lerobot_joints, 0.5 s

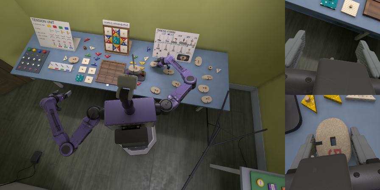R joints 85 55 73 77 -29 -51 -58, 619 -249 69, 29 64 -71, 91 -41 0, 63. L joints 105 145 92 127 -53 -77 -5, 298 552 246, 70 -8 -71, -11 -99 0, 94. Torso joints 744. Base. Camera -198 -67 1331, 36 -2 -93, -8 -100 -1
{"right_j1.pos": 85.5, "right_j2.pos": 55.5, "right_j3.pos": 72.7, "right_j4.pos": 76.8, "right_j5.pos": -28.6, "right_j6.pos": -50.7, "right_j7.pos": -58.5, "right_grip.pos": 67, "left_j1.pos": 104.8, "left_j2.pos": 145.3, "left_j3.pos": 92.2, "left_j4.pos": 127.2, "left_j5.pos": -52.7, "left_j6.pos": -76.6, "left_j7.pos": -4.9, "left_grip.pos": 100, "t1.pos": 744.5, "forward.pos": 0.0, "left.pos": 0.0, "turn_left.pos": 0.0}

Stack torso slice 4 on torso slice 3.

{"right_j1.pos": 99.7, "right_j2.pos": 76.9, "right_j3.pos": 69.9, "right_j4.pos": 99.0, "right_j5.pos": -34.3, "right_j6.pos": -59.6, "right_j7.pos": -45.9, "right_grip.pos": 57, "left_j1.pos": 103.9, "left_j2.pos": 134.4, "left_j3.pos": 84.5, "left_j4.pos": 136.9, "left_j5.pos": -57.6, "left_j6.pos": -72.7, "left_j7.pos": -4.8, "left_grip.pos": 100, "t1.pos": 744.5, "forward.pos": 0.0, "left.pos": 0.0, "turn_left.pos": 0.0}
